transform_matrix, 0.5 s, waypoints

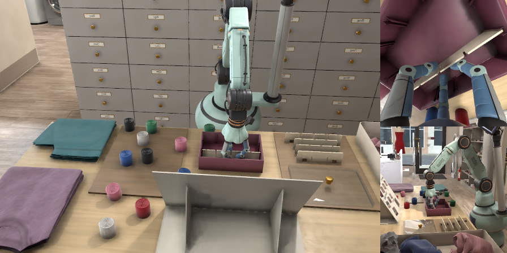R 369 21 40, -13 -5 -99, 93 35 -13, 27, tips 0 -21 146, 20 11 146, -18 10 146. Base. Camera 1454 -8 822, -85 -10 -52, -11 99 -1
matrix: -0.352 0.928 -0.126 0.369 0.936 0.349 -0.046 0.021 0.001 -0.134 -0.991 0.040; gripper: 0.027; thumb: 0.000 -0.021 0.146; index: 0.020 0.011 0.146; middle: -0.018 0.010 0.146
base: 0.000 0.000 0.000

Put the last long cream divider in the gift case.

matrix: -0.352 0.928 -0.126 0.369 0.936 0.349 -0.046 0.021 0.001 -0.134 -0.991 0.052; gripper: 0.026; index: 0.018 0.011 0.146
